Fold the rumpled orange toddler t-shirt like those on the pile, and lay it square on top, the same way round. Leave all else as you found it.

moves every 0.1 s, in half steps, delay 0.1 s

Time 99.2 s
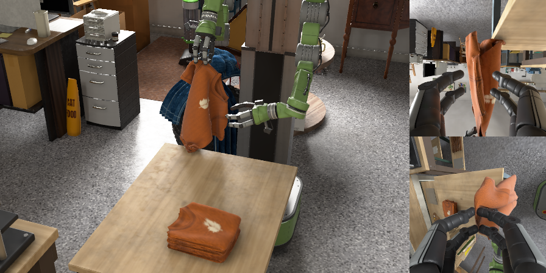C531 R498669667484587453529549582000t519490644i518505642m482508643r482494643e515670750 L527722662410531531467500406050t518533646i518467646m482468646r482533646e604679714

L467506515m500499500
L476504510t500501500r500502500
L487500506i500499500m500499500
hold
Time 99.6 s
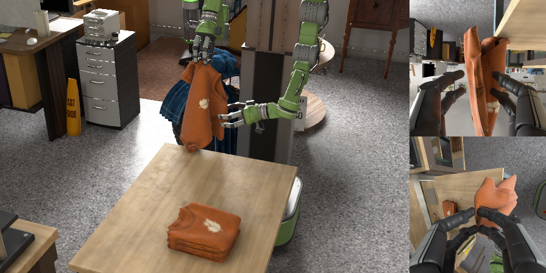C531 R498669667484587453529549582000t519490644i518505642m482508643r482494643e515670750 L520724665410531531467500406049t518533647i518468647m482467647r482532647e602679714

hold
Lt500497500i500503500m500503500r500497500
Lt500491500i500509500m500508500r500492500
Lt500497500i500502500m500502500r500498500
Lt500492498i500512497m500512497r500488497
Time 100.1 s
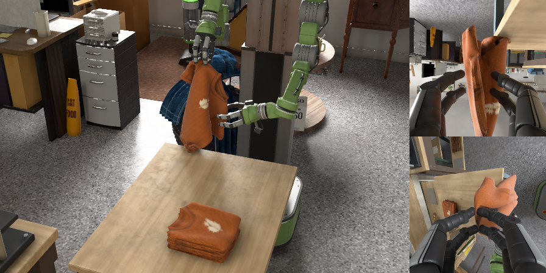C531 R498669667484587453529549582000t519490644i518505642m482508643r482494643e515670750 L519724665410531531467500405043t518529647i518470647m482470647r482530647e602679714

Lt500498500i500503500m500502500r500498500
Lt500496500i500504500m500504500r500496500
Lt500497501i500502501m500502501r500498501
Lt500491497i500514496m500514496r500486496
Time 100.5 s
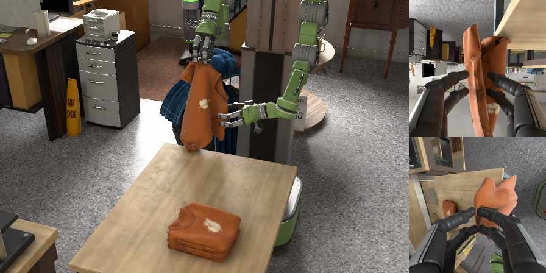C531 R498669667484587453529549582000t519490644i518505642m482508643r482494643e515670750 L519724665410531531467500405031t518524646i518477646m482476646r482524646e602679714

Lt500499500i500501500m500501500r500500501
Lt500496499i500505499m500505499r500495499
Lt500501502i500498502m500498502r500502502
Lt500495501i500502501m500505501r500497501
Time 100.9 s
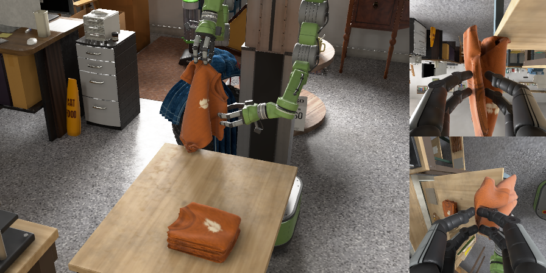C531 R498669667484587453529549582000t519490644i518505642m482508643r482494643e515670750 L519724665410531531467500405020t518519646i518483645m482482645r482519646e602679714

Lt500497501i500502501m500502501r500498501
Lt500495500i500504500m500504500r500496500
Lt500496500i500504500m500504500r500495500
Lt500499500i500501500m500501500r500498500
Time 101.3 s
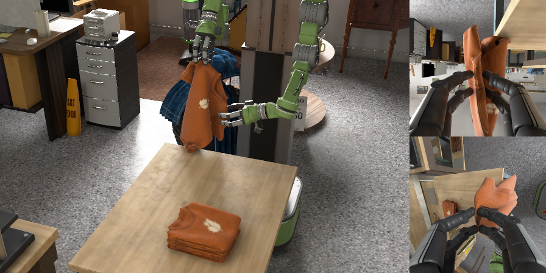C531 R498669667484587453529549582000t519490644i518505642m482508643r482494643e515670750 L519724665410531531467500405013t518515647i518485646m482485646r482516646e602679714

Lt500491496i500513495m500513495r500487495
Lt500482491i500525487m500525487r500475487
Lt500478488i500531482m500530482r500470482
Lt500479488i500530481m500530481r500470481
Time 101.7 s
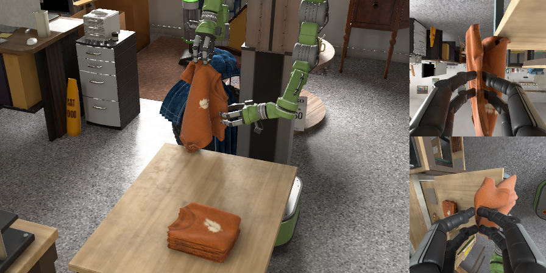C531 R498669667484587453529549582000t519490644i518505642m482508643r482494643e515670750 L519724665410531531467500405000t518508645i518492644m482492644r482508644e602679714

Lt500478488i500531481m500530481
Lr500470481
Lt500478487i500531480
Lm500531481
Lr500469481
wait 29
R502502503502500499500 L510492501497500495500
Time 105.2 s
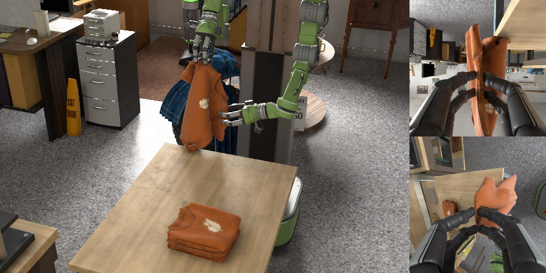C531 R498669667484587453529549582000t519490644i518505642m482508643r482494643e515670750 L519724665410531531467500405000t518508645i518492644m482493644r482508644e602679714

R503508505503500498500 L521486499494500490500
R502512508506500499500 L530482496492498484500
R505516511506500499500 L538478493491498477500
R506520510508500498500 L542476493490498476500
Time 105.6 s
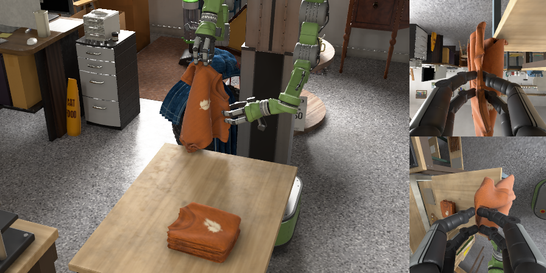C531 R498670668484588456529547583000t519490644i518505642m482508643r482494643e515669750 L523722664412538529468499405000t518508645i518492644m482493644r482508644e604680717

R506522510508500498500i500473483 L542476493489500474500
R506520510508500498500 L540476492489500474500
R505520511508500498500e502492511 L540474492490500476500e500498500
R503518510508500498500e501492509 L541478491490498476500r500469480
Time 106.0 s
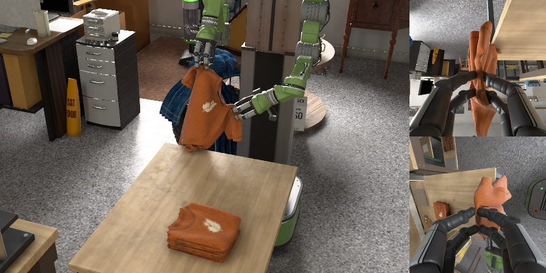C531 R499674670486591460530542586000t519490644i518505643m482509643r482494643e515670751 L531718663420554525469498405000t518508645i518492644m482493644r482508644e606680721

R503518510508500498500e501492509 L545478489487498475500e501496502
R505518511508500498500e500492507 L546478491487500475500e500500500
R505520511508500498500e500494507 L544478492490500476500e501498497
R503522510507500496500 L534478494490500476500
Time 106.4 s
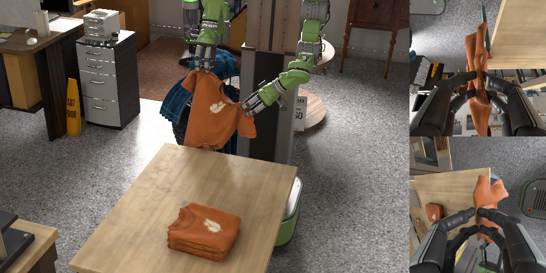C531 R500679672488593466530536588000t519490644i518505643m482509643r482494643e515668754 L541713660432571518470495405000t518508645i518492644m482493644r482508644e606679722

R504524507507500496500 L526480496487500475500
R502528508506500499500 L520484497487498475500
R502528508506500499500 L518484499488498477500
R503526505506500499500m500470482 L516484500488498477500
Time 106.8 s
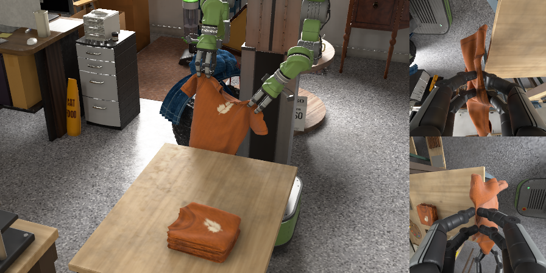C531 R500685673490595471531531590000t519490644i518505643m482509643r482494643e516668755 L548709658445583511470492405000t518508645i518492644m482493644r482508644e606679722

R505526504505500497500 L518484499487498475500
R505526504505500497500 L518484496487498475500
R503526505506502499500 L518486496487498475500
R503526505506500499500 L520484497488498477500
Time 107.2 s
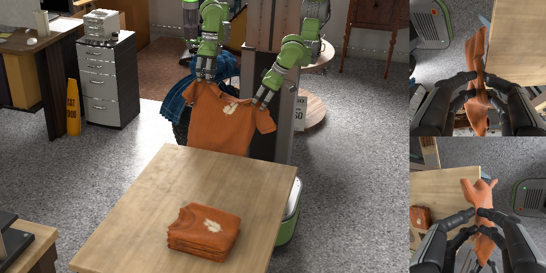C531 R501691674491597475532526591000t519491644i518505643m482509644r482494643e516670755 L552707657460592502470489405000t518508645i518492644m482493644r482508644e605678722

R503528505506500499500 L520484497488498477500
R503528505505500497500 L520484497487498475500
R503526505505500497500 L518486499487498475500
R502526503506500499500 L518486499487498475500
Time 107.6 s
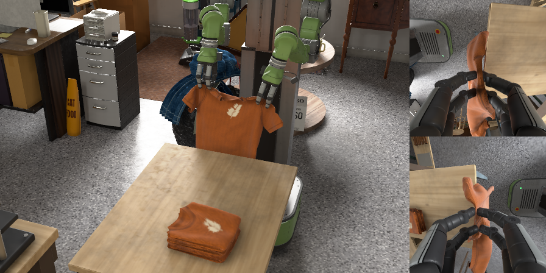C531 R502697675493598480532521592000t519491644i518505643m482509644r482494643e516671755 L556704656477597493469486406000t518508645i518493644m482493644r482508644e603677722

R502528503508500498500 L517490497488498477500
R502534499508500498500 L511506495494498483500
R500538493508500498500 L503524493500500488500
R498544489508500498500 L500538488505500492500
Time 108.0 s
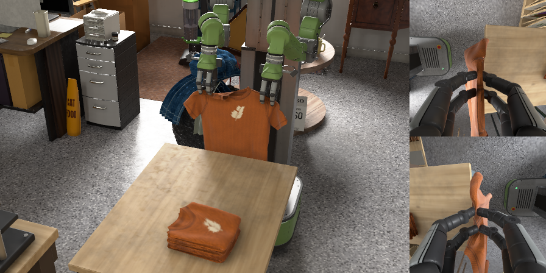C531 R502703675494599485533516593000t519491644i518505643m482509644r482494643e515672754 L560702655492599485468484407000t518508645i518493644m482493644r482508644e602676722

R497548488510500497500 L498544485509500495500
R497552488510500497500 L500550484510500497500
R497548490508500498500 L500548484510500497500
R496538493505500497500 L499540491508500498500
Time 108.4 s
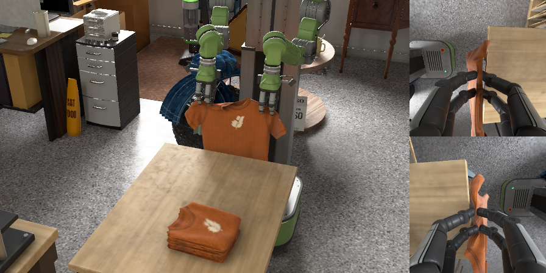C531 R502714672497600492533508594000t519491644i518505643m482509644r482494643e515673750 L560712652497600491467491406000t518508645i518492644m482493644r482508644e600677719

R497526495503500498500 L500528496
R498512497502500499500 L500514500
L501502502500500500500
hold
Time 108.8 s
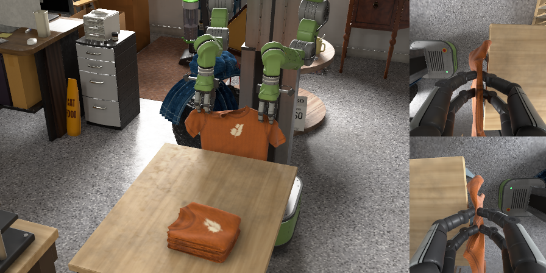C531 R501720671499600496533504594000t519491644i518505643m482509644r482494643e514674748 L559719650498600495467495406000t518508645i518492644m482493644r482508644e599677717

hold
R499498503
hold
hold
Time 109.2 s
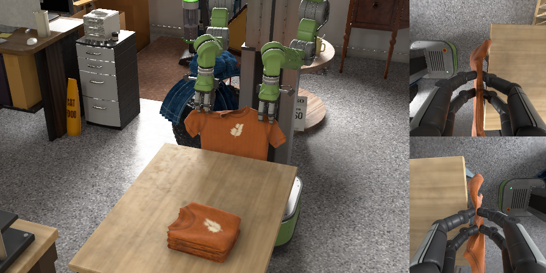C531 R501720671499600496533504594000t519491644i518505643m482509644r482494643e514674748 L559719650499600495467495406000t518508645i518492644m482493644r482508644e599677717

hold
hold
hold
hold
